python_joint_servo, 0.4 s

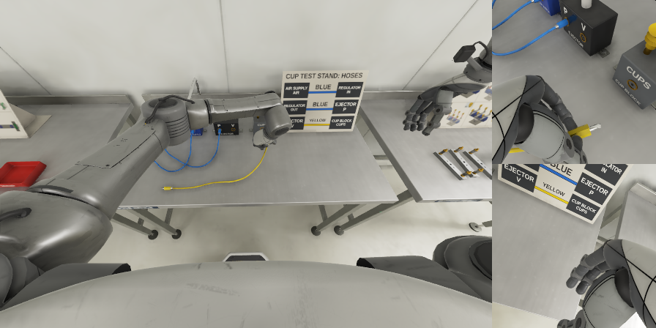R joints 55 100 -54 90 -79 83 -160, 479 -520 1165, -50 13 -86, 83 -21 -52, 43, tips 14 21 134, 25 80 135, 7 80 135, -11 81 131. L joints 76 11 -77 67 -126 84 -21, 640 -121 922, 26 -47 -85, -22 -88 42, 0, tips 18 -41 121, 19 -63 122, 7 -48 68, -11 -46 60. Torso joints 818. Base. Camera 128 -5 1505, 57 -1 -82, -2 -100 0
right.servo_j([0.951, 1.751, -0.945, 1.577, -1.376, 1.446, -2.791])
right.gripper.move(0.043)
right.move_thumb(0.014, 0.021, 0.134)
right.move_index(0.025, 0.080, 0.135)
right.move_middle(0.007, 0.080, 0.135)
right.move_ring(-0.011, 0.081, 0.131)
left.servo_j([1.318, 0.200, -1.336, 1.165, -2.191, 1.458, -0.359])
left.gripper.move(0.000)
left.move_thumb(0.018, -0.041, 0.121)
left.move_index(0.019, -0.063, 0.122)
left.move_middle(0.007, -0.048, 0.068)
left.move_ring(-0.011, -0.046, 0.060)
torso.move(0.818)
base.move(0.000, 0.000, 0.000)

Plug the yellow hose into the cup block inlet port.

right.servo_j([0.951, 1.751, -0.945, 1.577, -1.375, 1.446, -2.791])
right.move_thumb(0.013, 0.021, 0.134)
right.move_index(0.025, 0.079, 0.135)
right.move_ring(-0.011, 0.080, 0.131)
left.servo_j([1.290, 0.117, -1.283, 0.845, -2.190, 1.371, -0.334])
left.move_thumb(0.022, -0.072, 0.105)
left.move_index(0.026, -0.034, 0.102)
